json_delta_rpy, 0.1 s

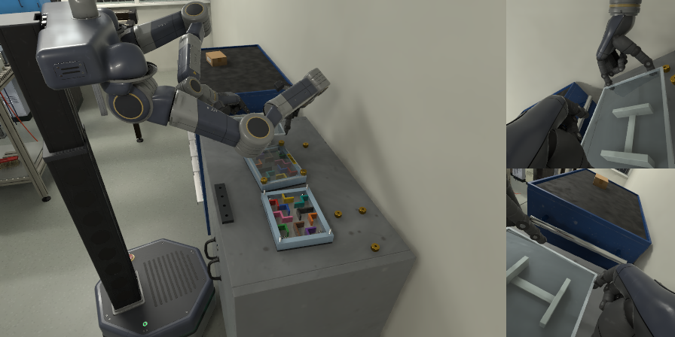R 575 -93 65, -23 7 -97, 28 96 0, 63, tips 16 -8 123, 16 96 126, 6 43 74, -10 40 66, -21 39 60. L 427 -25 86, 32 10 -94, -90 -26 -34, 64, tips 15 7 124, 15 -100 125, 6 -44 74, -10 -41 66, -21 -39 60. Base. Camera 17 -979 643, 36 72 -60, 90 -44 0

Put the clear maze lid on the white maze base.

{"right": {"position": {"x": -0.1, "y": -0.4, "z": 3.5}, "grip": 0.64}, "left": {"position": {"x": 0.5, "y": 0.1, "z": 3.4}, "grip": 0.51}}
